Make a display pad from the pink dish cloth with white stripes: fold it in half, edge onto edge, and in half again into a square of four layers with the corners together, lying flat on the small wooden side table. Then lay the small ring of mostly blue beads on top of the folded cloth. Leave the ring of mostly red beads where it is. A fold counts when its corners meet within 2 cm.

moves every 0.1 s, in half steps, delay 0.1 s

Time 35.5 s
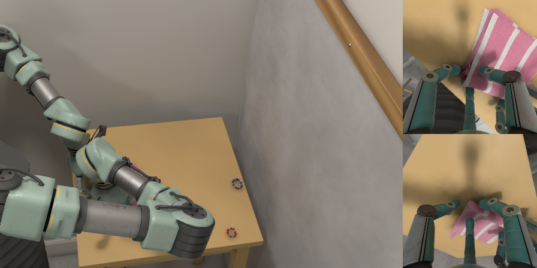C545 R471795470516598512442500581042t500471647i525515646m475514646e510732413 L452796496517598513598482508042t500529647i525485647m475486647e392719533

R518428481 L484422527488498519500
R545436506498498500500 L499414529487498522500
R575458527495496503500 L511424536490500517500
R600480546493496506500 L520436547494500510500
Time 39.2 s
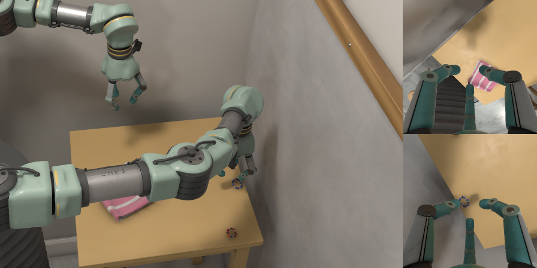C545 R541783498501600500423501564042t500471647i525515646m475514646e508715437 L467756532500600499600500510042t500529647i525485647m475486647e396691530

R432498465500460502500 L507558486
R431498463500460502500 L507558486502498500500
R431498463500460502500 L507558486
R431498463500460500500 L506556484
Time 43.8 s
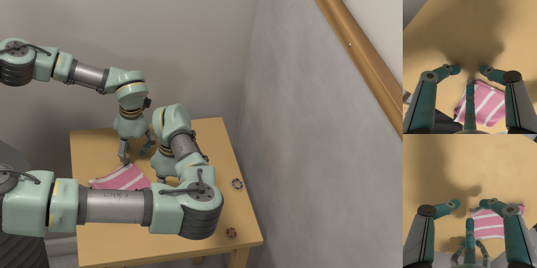C545 R502786484500600500400500497042t500471647i525515646m475515646e513717415 L474795523500600500600500509042t500529647i525486647m474486647e405718520

R577492529500544500500 L483490480500534500500
R577492531500544500500 L480492478500536502500
R577492531500544500500 L482494478500534502500
R577492531500544498500 L486496485500524500500
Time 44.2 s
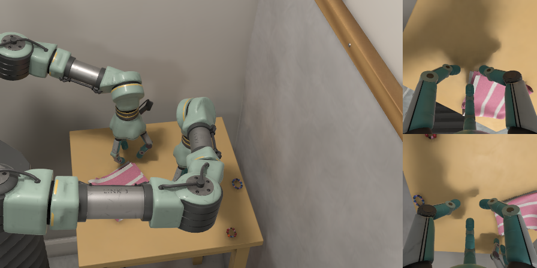C545 R516784490499600500403499524042t500471647i525515646m475515646e512717419 L471793519500600500599500489041t500529647i525486647m475485646e403717523

R577492531500544498500
R578492532500544498500
R577492531501544498500
R575492531501542498500
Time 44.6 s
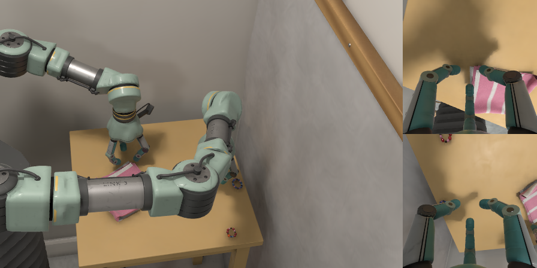C545 R530784496499600500413499550042t500471647i525515646m475515646e511716428 L470793518500600500598500479041t500529647i525486647m475485646e402716524

R573492528500540498500
R559492523500534498500
R543494516500526498500 L496496499
R523494509501514498500
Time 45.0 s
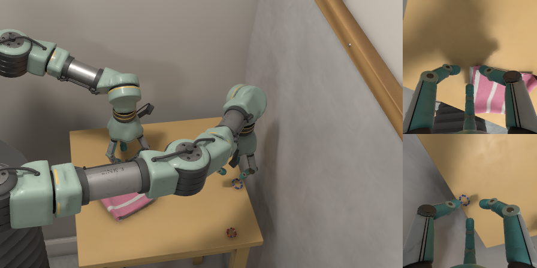C545 R544783501499600500429499570042t500471647i525515646m475515646e506716442 L470793518500600500598500479041t500529647i525486647m475485646e402716524

hold
hold
R495496497500500498500
hold
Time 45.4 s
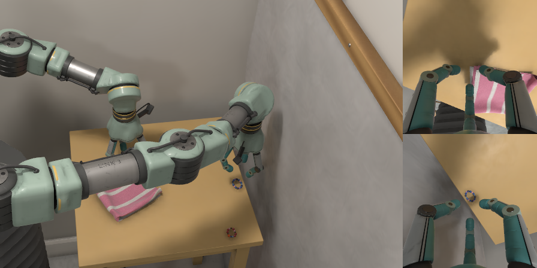C545 R548783503499600500433499574042t500471647i525515646m475515646e504715447 L470793518500600500598500479041t500529647i525486647m475485646e402716524

L496500499
R495496497 L495508497500502500500
L497518497
L497526497
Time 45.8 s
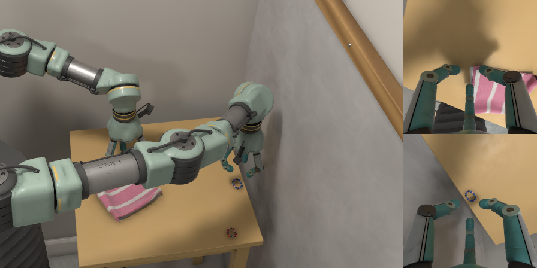C545 R548783503500600500433500574042t500471647i525515646m475515646e504715447 L470793518500600500598500479041t500529647i525486647m475485646e402716524

L497524497500502500500
L496516499
L496504499500500500500
L496502501500494500500
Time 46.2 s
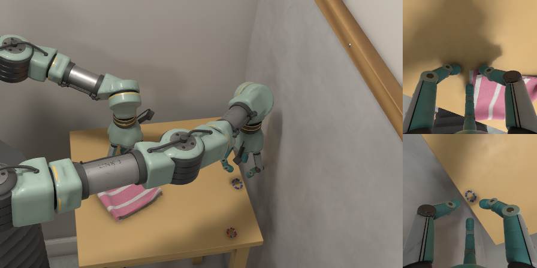C545 R548783502500600500433500574042t500471647i525515646m475515646e504715447 L470798517500600500597500477041t500528647i525485647m475485646e402719523

L494502501500490500500
L494502501500486500500m500501501
L492502502500484500500
L492502502500482500500m499501501
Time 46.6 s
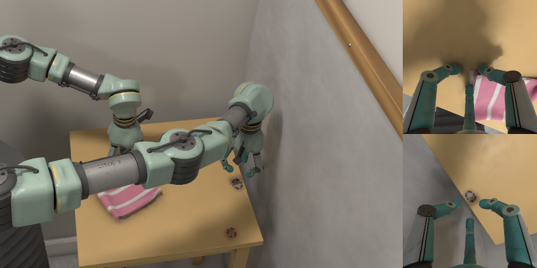C545 R548783502500600500433500574042t500471647i525515646m475515646e504716447 L470798517500600500598500482041t500528647i525486647m475485646e402719523

L492502502500482500500
L492502502500484500500
L492502502500486500500
Li500499500
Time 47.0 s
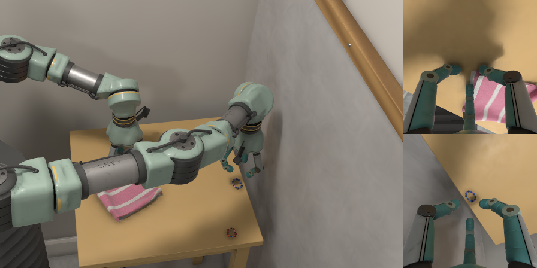C545 R548783502500600500433500574042t500471647i525515646m475515646e504716447 L469798518499600500600501492041t500528647i525486647m476486646e402719523

hold
L496502499501498498500
Lm499500501
hold
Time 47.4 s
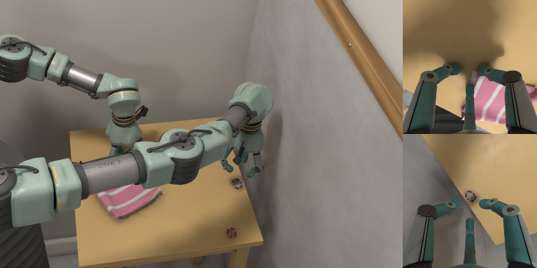C545 R548783502500600500433500574042t500471647i525515646m475515646e504716447 L469798518499600500600501496041t500528647i525486647m475486646e401719524

hold
L496494501
L496488501500502500500
L500482498500512500500
L501478494500524500500
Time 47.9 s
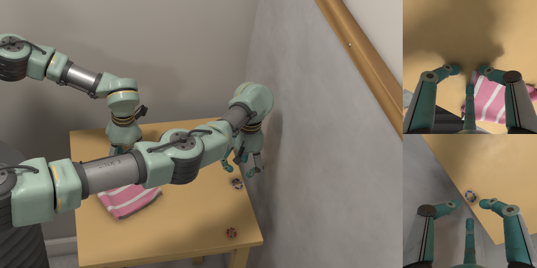C545 R548783502500600500433500574042t500471647i525515646m475515646e504716447 L469797518500600500600500496042t500528647i525485647m475486647e401719524

L502482489502532500500
L500490490502534500500m501500499
L500502492500524500500
L499510496
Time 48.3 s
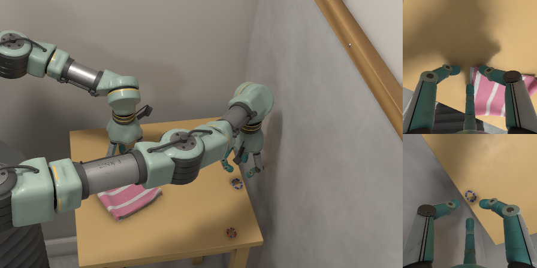C545 R548783502500600500433500574042t500471647i525515646m475515646e504715447 L470795517500600500598500479042t500528647i525485647m474486647e402717524

L498516499
L496516499
L496512501
L496508499
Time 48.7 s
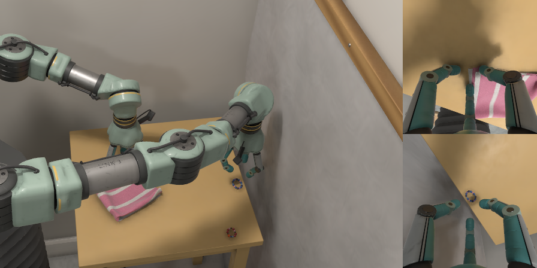C545 R548783503500600500433500574042t500471647i525515646m475515646e504715447 L470797517499600500597501474041t500528647i525485647m475486646e402718522

hold
Lt500501501
L494508501500494500500m499500501
L492508502500490500500t500502501
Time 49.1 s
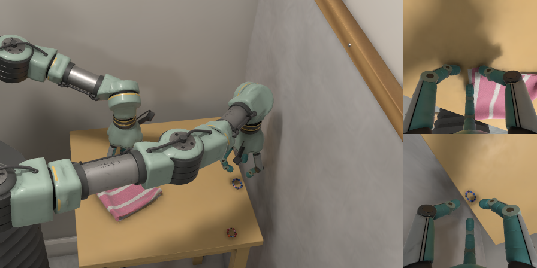C545 R548783502500600500433500574042t500471647i525515646m475515646e504716447 L470798517500600500597500474041t500528646i525485647m476486646e402719522

L493506504502486500500
L493508504502486501500
L493508504502484501500t500502501
L493508504500486502500
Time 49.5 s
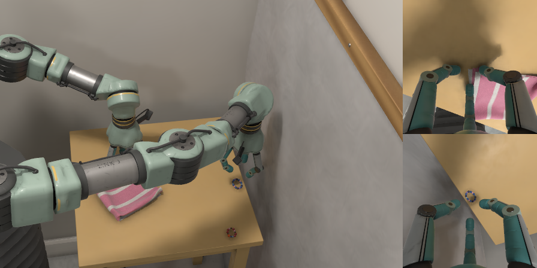C545 R548783502500600500433500574042t500471647i525515646m475515646e504716447 L470798517501600500598499481041t500528646i525485647m476486646e402719523

L493508504500484502500
L493508504500486502500t500502501
L492508502m498500501
hold
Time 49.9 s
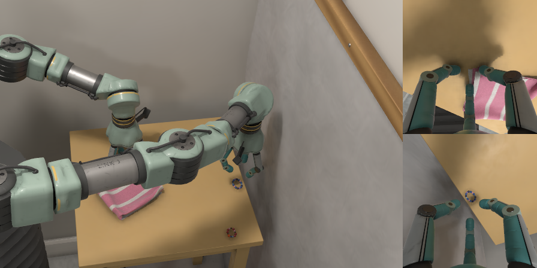C545 R548783502500600500433500574042t500471647i525515646m475515646e504716447 L470798517500600500599500489041t500528646i525485647m476485646e402719523

hold
R478498495502500501500 Lt500502501
R459498491505498505500
R435498485508498508500
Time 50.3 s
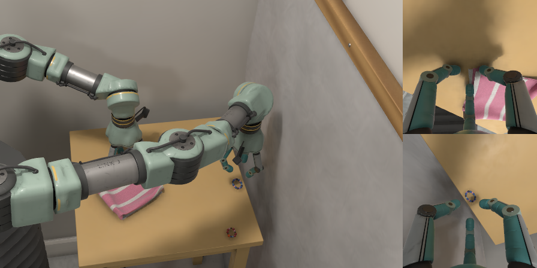C545 R547783503500600500433500574042t500471647i525515646m475515646e504716446 L469798517500600500600500491041t500529646i525485647m476486646e401719524

R415496482511496512500 L494508501502498501500
R398496478514496515500 Lm498500502
R390498477516496517500
R388498478516496517500
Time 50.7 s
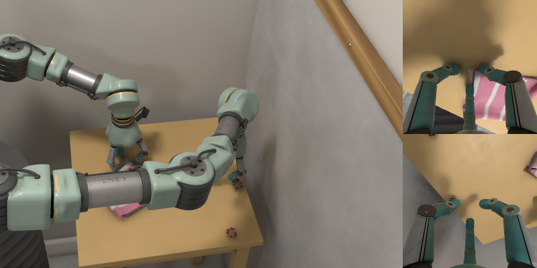C545 R533783500494600507432491573042t500471647i525515646m475515646e510718431 L469798517500600500600500491041t500529646i525485647m475486646e401719524

R388500478516494517500
R388504478516494517500
R390510477516494517500 L496508501500498500500
R396520480512496516500 Lt500501501m498499501
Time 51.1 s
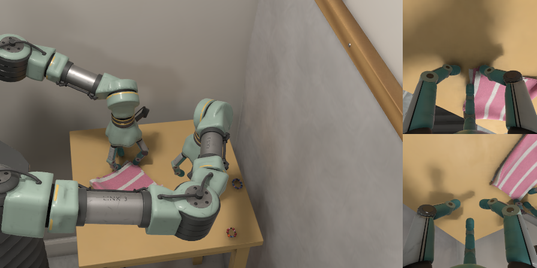C545 R513783496484597517431477569042t500471647i525515646m475515646e512723416 L469798517500600500600500491042t500529647i525485647m475486647e401719524

R407530481509496512500
R427532487506498509500
R446528490505498505500
R470516495503500503500
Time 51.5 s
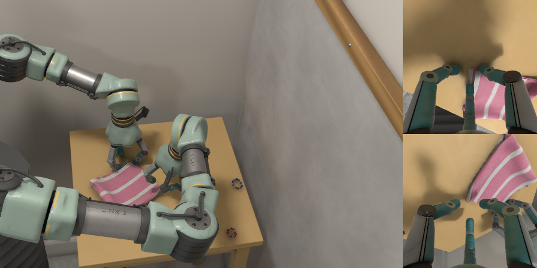C545 R496788493477595522432468565042t500471647i525515646m475515646e511729409 L469798517500600499600499491041t500529647i525485647m475486647e401719524

R485506497
Lt500501500m497499500
hold
hold
L494508499
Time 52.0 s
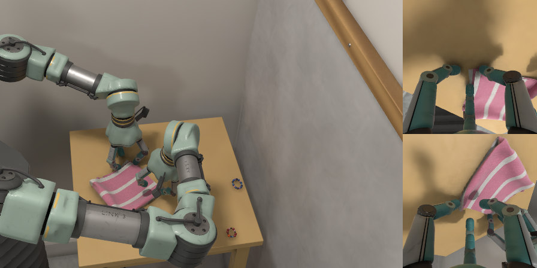C545 R492790492475594524432466565042t500471647i525515646m475515646e510730408 L469798517501600500600499491042t500528646i525485647m475485646e401719524

hold
Lt500502501
R498498500
Lm498500502
hold
R498498500
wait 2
R500506500
R502512500 Lt500501501m497499501
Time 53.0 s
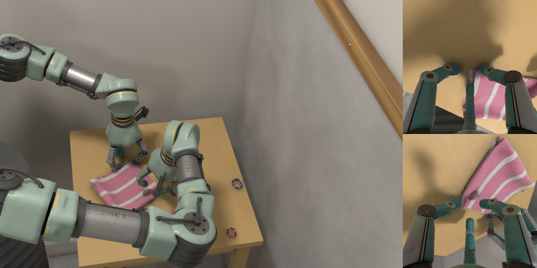C545 R492790492475594524432466565042t500471647i525515646m475515646e510730408 L469798517501600500600499492042t500529647i525485647m475486647e401719524

R499516502500498500500
R495514505
R488510509
R486504512
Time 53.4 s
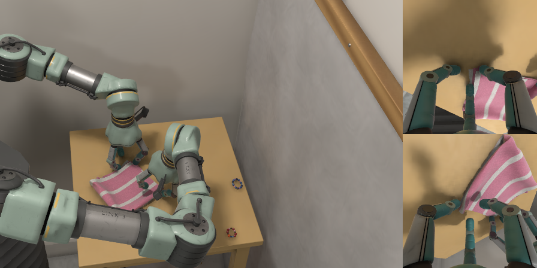C545 R492793493475594523432466564042t500471647i525515646m475515646e510732409 L469798517501600500600499492041t500529647i525485647m475486647e401719524

R484500512
R486500512 Lm498499501
R489502507 Lt500501500
R493506504
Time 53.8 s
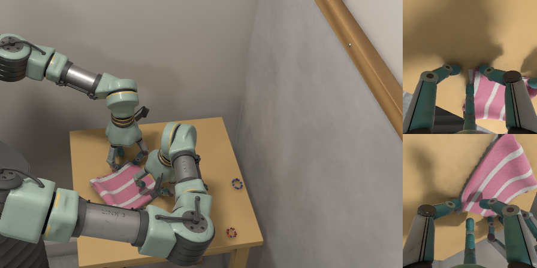C545 R490794495475594523432466564042t500471647i525515646m475515646e509733411 L469798517501600500600499491042t500529647i525485647m475486647e401719524

R496508501 L496506501496500507500
R496508501e499500506 L497506503488500511500
R498504500 L497504503485498514500
L495502503482498513500m498499501
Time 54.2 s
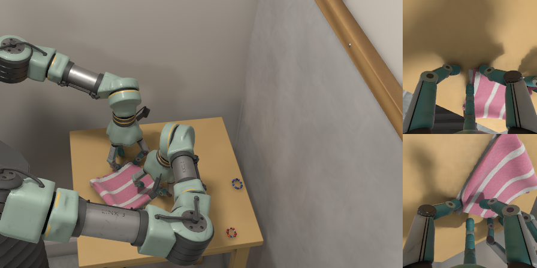C545 R489795495475594523432466564041t500472646i525515646m475515646e509734411 L469798518498600497600502491042t500529646i525485647m474485647e403719522

Lt500501501m501500500
Rt500498501 L491504504493500506500m501501499
L488504503i501500501m502501499
Rt500497502 L487504505
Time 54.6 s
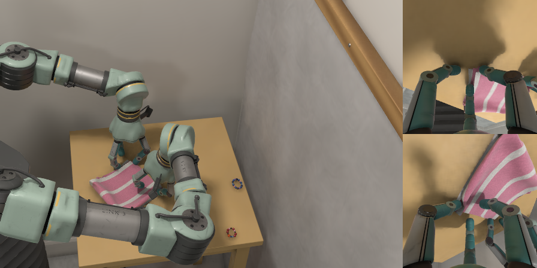C545 R490795495475594523432466564040t500473646i525515646m475515646e509733412 L469797518493599489599506491042t500529646i524486646m474485647e405720518

L487504505
Rt500496502 L489506507
R496502499500500500500
hold
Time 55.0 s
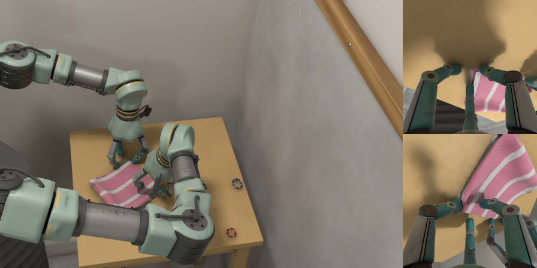C545 R490795495475594523432466564040t500473646i525515646m475515646e509733412 L468797519493599488599506491041t500529647i524487646m475486647e405720519

Rt500496501 Li502498501
Rt500495501 Li503498501
hold
L492504502
L490504502
R498502499 L489504505i504498501
Rt500495502 L487506507t500500501
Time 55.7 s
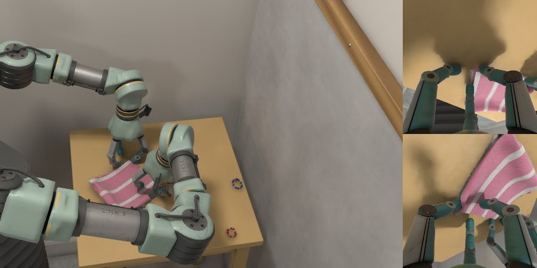C545 R489795495475594524431466564041t500472646i525515646m475515646e509733412 L468797519493599488599506491041t500529647i524486646m475486647e405720519

L487506507i503498501
Rt500494502
L491504504
L492498502
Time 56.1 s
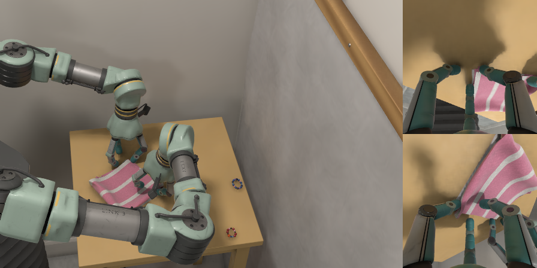C545 R489795495475594524431466564041t500472647i525515646m475515646e509733412 L468797520493599488599506491042t500529647i525486647m475486647e404720520

R498502499 L492488502
R500496498 L494468499i502498500
R501488496 L496446499i499500500
R509482487t500494501 L496422501t500500499i498501499
